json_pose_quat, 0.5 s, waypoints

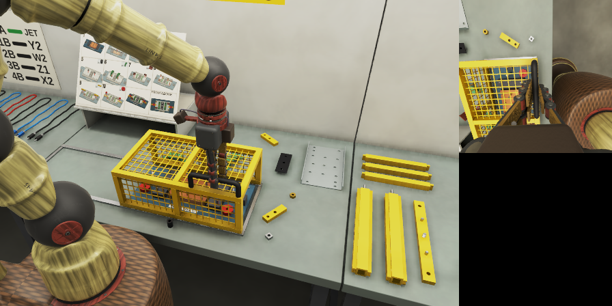R 294 -240 1007, 1 0 -100, -100 6 -1, 13. Camera -365 -461 1603, 77 22 -60, 25 -97 -2
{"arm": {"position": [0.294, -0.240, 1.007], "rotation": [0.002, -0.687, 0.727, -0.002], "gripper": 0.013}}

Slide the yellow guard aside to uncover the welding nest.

{"arm": {"position": [0.304, -0.054, 1.009], "rotation": [0.001, -0.686, 0.728, -0.001], "gripper": 0.008}}
